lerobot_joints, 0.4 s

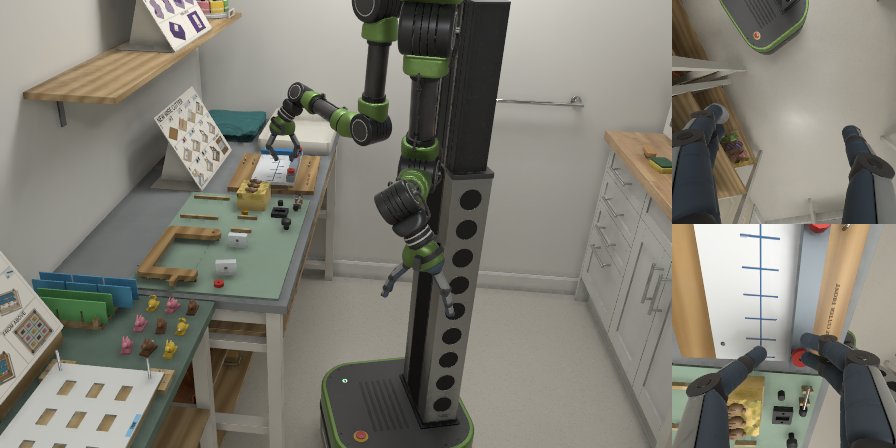R joints 59 -5 105 31 -77 124, 323 -530 117, -4 -2 -100, -100 7 4, 37, tips 0 -28 145, 12 26 147, -12 26 146. L joints 65 -18 125 -38 -98 -113, 137 487 168, 0 -6 -100, -78 62 -3, 126, tips 0 75 145, 12 -74 147, -12 -74 147. Torso joints 816. Base. Camera 546 1591 949, -17 -87 -46, -98 18 3
{"right_j1.pos": 59.1, "right_j2.pos": -4.8, "right_j3.pos": 104.9, "right_j4.pos": 30.5, "right_j5.pos": -77.2, "right_j6.pos": 123.9, "right_grip.pos": 29, "right_thumb_x.pos": 0.0, "right_thumb_y.pos": -27.8, "right_thumb_z.pos": 145.1, "right_index_x.pos": 11.5, "right_index_y.pos": 26.1, "right_index_z.pos": 146.5, "right_middle_x.pos": -11.5, "right_middle_y.pos": 26.0, "right_middle_z.pos": 146.1, "left_j1.pos": 64.6, "left_j2.pos": -17.6, "left_j3.pos": 124.7, "left_j4.pos": -37.8, "left_j5.pos": -97.6, "left_j6.pos": -112.5, "left_grip.pos": 100, "left_thumb_x.pos": 0.0, "left_thumb_y.pos": 75.2, "left_thumb_z.pos": 145.4, "left_index_x.pos": 11.5, "left_index_y.pos": -74.1, "left_index_z.pos": 146.5, "left_middle_x.pos": -11.5, "left_middle_y.pos": -74.1, "left_middle_z.pos": 146.5, "t1.pos": 815.8, "forward.pos": 0.0, "left.pos": 0.0, "turn_left.pos": 0.0}

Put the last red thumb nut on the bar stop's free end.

{"right_j1.pos": 39.5, "right_j2.pos": -13.5, "right_j3.pos": 112.9, "right_j4.pos": 28.4, "right_j5.pos": -73.3, "right_j6.pos": 130.0, "right_grip.pos": 29, "right_thumb_x.pos": 0.0, "right_thumb_y.pos": -27.6, "right_thumb_z.pos": 145.1, "right_index_x.pos": 11.5, "right_index_y.pos": 26.2, "right_index_z.pos": 146.4, "right_middle_x.pos": -11.5, "right_middle_y.pos": 26.1, "right_middle_z.pos": 146.1, "left_j1.pos": 64.6, "left_j2.pos": -17.6, "left_j3.pos": 124.7, "left_j4.pos": -37.8, "left_j5.pos": -97.6, "left_j6.pos": -112.5, "left_grip.pos": 100, "left_thumb_x.pos": 0.0, "left_thumb_y.pos": 75.2, "left_thumb_z.pos": 145.4, "left_index_x.pos": 11.5, "left_index_y.pos": -74.1, "left_index_z.pos": 146.5, "left_middle_x.pos": -11.5, "left_middle_y.pos": -74.1, "left_middle_z.pos": 146.5, "t1.pos": 815.8, "forward.pos": 0.1, "left.pos": -0.1, "turn_left.pos": 0.0}
